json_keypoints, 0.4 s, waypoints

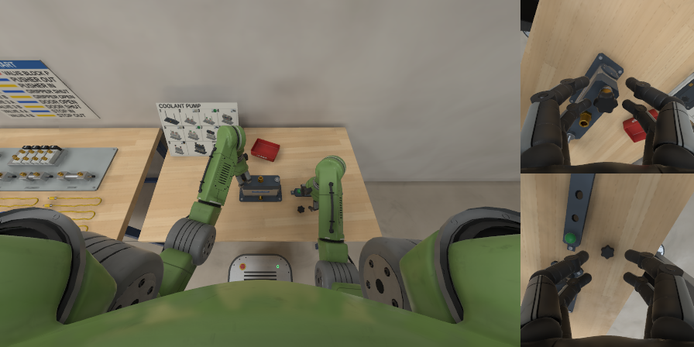R 381 -221 144, 0 0 -100, -94 -35 0, 48, tips 18 -32 146, 18 32 147, -18 32 147, -18 -32 147. L 464 89 192, 0 0 -100, 83 56 0, 48, tips 18 32 146, 18 -32 146, -18 -32 147, -18 31 147. Base. Head 0 60. Camera 99 0 857, 50 0 -87, 0 -100 0
{"right": {"points": [380.2, -220.4, 263.7, 412.7, -208.9, 143.8, 348.9, -232.4, 143.5], "thumb": [18.4, -32.1, 146.5], "index": [18.4, 31.9, 146.7], "middle": [-18.4, 31.9, 146.7], "ring": [-18.4, -32.0, 146.6]}, "left": {"points": [463.9, 89.6, 311.7, 492.2, 108.4, 191.7, 435.9, 69.9, 191.8], "thumb": [18.4, 32.2, 146.4], "index": [18.4, -32.1, 146.5], "middle": [-18.4, -31.6, 146.8], "ring": [-18.4, 31.2, 146.8]}, "base": [0.0, 0.0, 0.000], "head": [-0.001, 1.046]}

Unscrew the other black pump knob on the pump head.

{"right": {"points": [380.3, -220.5, 263.7, 412.8, -209.0, 143.8, 349.0, -232.5, 143.5], "thumb": [18.4, -32.5, 147.0], "index": [18.4, 31.9, 147.1], "middle": [-18.4, 31.7, 146.7], "ring": [-18.4, -31.9, 146.7]}, "left": {"points": [477.3, 92.2, 311.8, 510.7, 84.6, 191.8, 444.0, 98.7, 191.8], "index": [18.4, -32.2, 146.4], "middle": [-18.4, -31.1, 146.2], "ring": [-18.4, 32.2, 146.8]}, "head": [0.000, 1.044]}
